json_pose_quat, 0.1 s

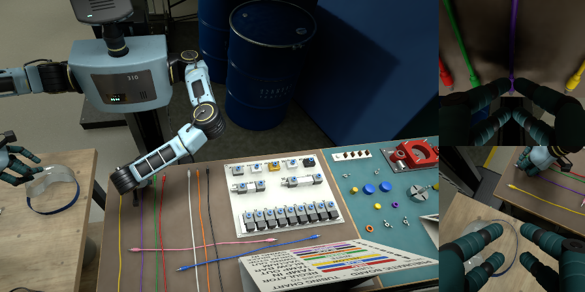R 418 -245 1143, -18 39 -90, 91 42 0, 17, tips 19 -17 131, 19 16 131, -19 16 131, -19 -16 131. L 355 -1 902, -50 0 -87, 0 -100 0, 1, tips 19 9 130, 19 -8 130, -19 -8 130, -19 9 130. Base. Camera 856 201 1786, -56 11 -82, 16 99 3
{"right": {"position": [0.418, -0.245, 1.143], "rotation": [0.184, -0.526, -0.822, -0.117], "gripper": 0.017, "thumb": [0.019, -0.017, 0.131], "index": [0.019, 0.016, 0.131], "middle": [-0.019, 0.016, 0.131], "ring": [-0.019, -0.016, 0.131]}, "left": {"position": [0.355, -0.001, 0.902], "rotation": [0.001, -0.966, 0.001, 0.258], "gripper": 0.001, "thumb": [0.019, 0.009, 0.130], "index": [0.019, -0.008, 0.130], "middle": [-0.019, -0.008, 0.130], "ring": [-0.019, 0.009, 0.130]}, "base": [0.000, 0.000, 0.000]}

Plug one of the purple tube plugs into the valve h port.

{"right": {"position": [0.418, -0.245, 1.142], "index": [0.019, 0.017, 0.131], "middle": [-0.019, 0.017, 0.131], "ring": [-0.019, -0.017, 0.131]}, "left": {"position": [0.352, 0.000, 0.899], "rotation": [0.001, -0.966, -0.002, 0.260], "gripper": 0.000, "thumb": [0.019, 0.004, 0.128], "index": [0.019, 0.000, 0.127], "middle": [-0.019, 0.000, 0.127], "ring": [-0.019, 0.001, 0.127]}}
